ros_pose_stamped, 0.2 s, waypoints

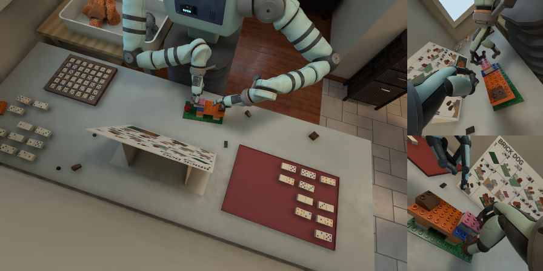R 292 78 836, 0 13 -99, 100 3 0, 24, tips 13 14 91, 13 65 91, 6 36 62. L 315 203 872, -13 -11 -99, -40 91 -5, 0, tips 28 -66 80, 25 -93 102, 5 -34 53. Base. Camera 777 199 1597, -39 -6 -92, -30 95 6
right_pose: {position: {x: 0.2923, y: 0.0780, z: 0.8357}, orientation: {x: -0.696, y: -0.715, z: -0.046, w: 0.047}}
right_gripper: {position: 0.0241}
right_thumb: {thumb_x: 0.0135, thumb_y: 0.0136, thumb_z: 0.0908}
right_index: {index_x: 0.0133, index_y: 0.0645, index_z: 0.0914}
right_middle: {middle_x: 0.0056, middle_y: 0.0361, middle_z: 0.0622}
left_pose: {position: {x: 0.3153, y: 0.2032, z: 0.8717}, orientation: {x: 0.203, y: -0.975, z: 0.039, w: 0.075}}
left_gripper: {position: 0.0000}
left_thumb: {thumb_x: 0.0277, thumb_y: -0.0655, thumb_z: 0.0795}
left_index: {index_x: 0.0245, index_y: -0.0927, index_z: 0.1022}
left_middle: {middle_x: 0.0048, middle_y: -0.0335, middle_z: 0.0533}
base: {forward: 0.0000, left: 0.0000, turn_left: 0.000}

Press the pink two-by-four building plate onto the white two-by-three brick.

right_pose: {position: {x: 0.2923, y: 0.0781, z: 0.8348}, orientation: {x: -0.696, y: -0.715, z: -0.045, w: 0.047}}
right_gripper: {position: 0.0242}
right_thumb: {thumb_x: 0.0133, thumb_y: 0.0135, thumb_z: 0.0911}
right_index: {index_x: 0.0124, index_y: 0.0653, index_z: 0.0922}
right_middle: {middle_x: 0.0056, middle_y: 0.0363, middle_z: 0.0618}
left_pose: {position: {x: 0.3088, y: 0.1894, z: 0.8701}, orientation: {x: 0.153, y: -0.986, z: 0.062, w: 0.037}}
left_thumb: {thumb_x: 0.0273, thumb_y: -0.0659, thumb_z: 0.0801}
left_index: {index_x: 0.0246, index_y: -0.0925, index_z: 0.1022}
left_middle: {middle_x: 0.0048, middle_y: -0.0335, middle_z: 0.0532}
